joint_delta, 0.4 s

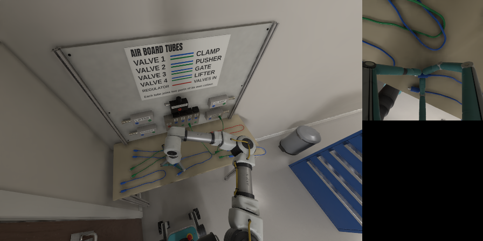R joints 101 36 -83 107 -88 97 -21, 499 -65 -7, 0 0 -100, 3 -100 0, 9, tips 0 -10 165, 8 2 166, -13 7 168. Torso joints 201. Base. Head -16 53. Camera 224 -27 861, 57 -17 -80, -28 -96 0

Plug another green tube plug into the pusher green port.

R495497498510499497503491t500503498i495500497m510495495 B500500500 E500500
